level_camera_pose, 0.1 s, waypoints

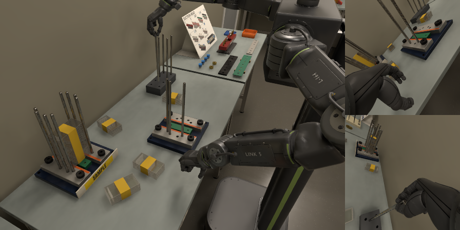R -77 366 1103, 1 100 0, -96 0 -28, 1, tips 13 30 104, 20 43 105, 5 46 105, -8 35 49, -18 34 44. L 72 617 499, 0 100 0, 76 0 -65, 43, tips 13 -11 104, 20 -67 105, 5 -67 105, -8 -34 55, -18 -33 50. Base. Camera 691, 0 61 79, 100 -1 0
R481592526501600500404500472001t500500500i500500500m500500500r500500500l500500500 L518654375500600500576500435043t500500500i500500500m500500500r500500500l500500500 B500500500

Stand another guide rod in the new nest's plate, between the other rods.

R483592511501600500409501459000t501507498i499496499m500496498r500499500 L518654375500600500576500435042r500500499
